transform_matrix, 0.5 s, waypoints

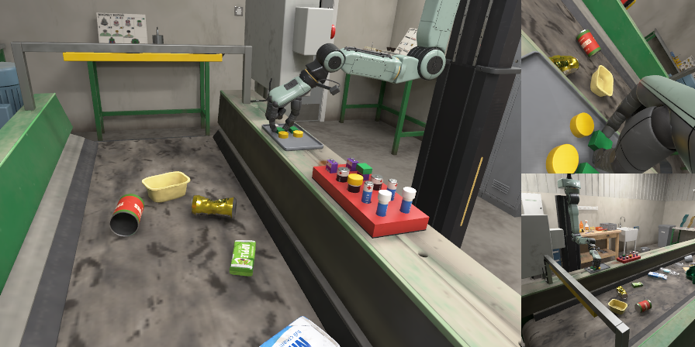R 570 -46 225, 4 -26 -96, 100 1 4, 8, tips 19 36 149, 21 73 150, 8 53 88, -13 48 79. Base. Camera 997 1055 590, -29 -86 -41, -95 30 5
matrix: 0.002 0.999 0.036 0.570 0.965 0.008 -0.261 -0.046 -0.261 0.035 -0.965 0.225; gripper: 0.008; thumb: 0.019 0.036 0.149; index: 0.021 0.073 0.150; middle: 0.008 0.053 0.088; ring: -0.013 0.048 0.079
base: 0.000 0.000 0.000

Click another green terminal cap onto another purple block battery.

matrix: 0.001 0.999 0.036 0.570 0.965 0.008 -0.261 -0.046 -0.261 0.035 -0.965 0.224; gripper: 0.000; thumb: 0.020 0.051 0.144; index: 0.023 0.059 0.145; middle: 0.008 0.053 0.081; ring: -0.013 0.048 0.073
